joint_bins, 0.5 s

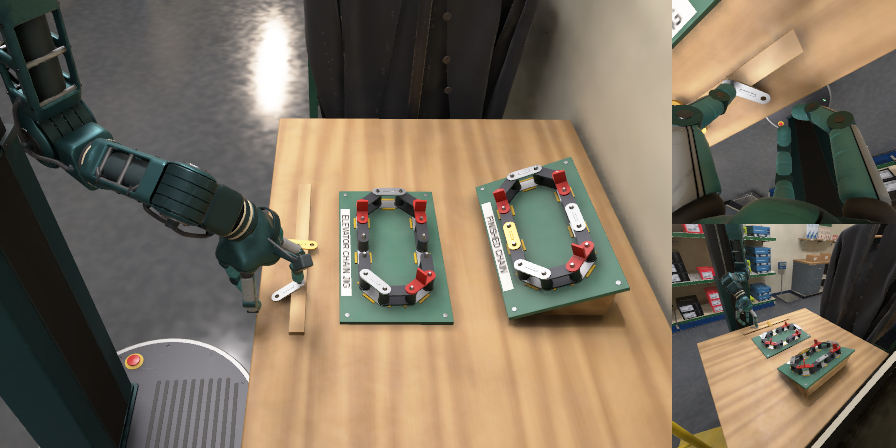R joints 39 -15 116 36 -83 116, 309 -103 36, 0 0 -100, -90 -44 0, 56, tips 0 -69 152, 17 10 153, -17 10 153. Torso joints 805. Base. Camera 398 -681 752, 4 71 -70, 100 -5 1

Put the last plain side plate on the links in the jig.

128 128 121 129 133 124 97 128 128 128 128 128 128 128 128 128 128 128 128 128
